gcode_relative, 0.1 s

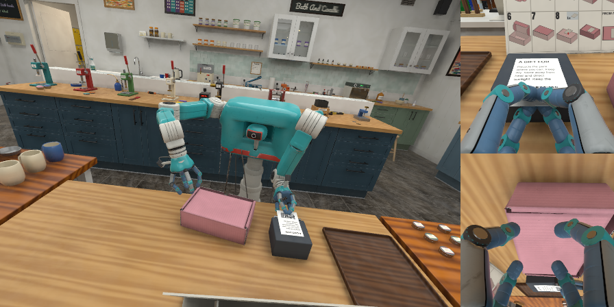R 603 -173 947, 7 34 -94, -69 69 20, 54, tips 0 -34 123, 33 0 123, 0 33 123, -33 0 123. L 524 195 881, 97 19 -16, 25 -68 69, 0, tips 0 6 119, 7 0 120, 0 -6 119, -6 0 119. Base. Camera 1190 99 1387, -89 -20 -41, -26 96 9

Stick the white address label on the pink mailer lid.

T1 G91 G1 X0.0 Y0.0 Z0.0 A0.0 B0.0 C0.0 S53.4
T2 G91 G1 X-0.1 Y-0.2 Z2.0 A-0.1 B0.7 C0.1 S0.0
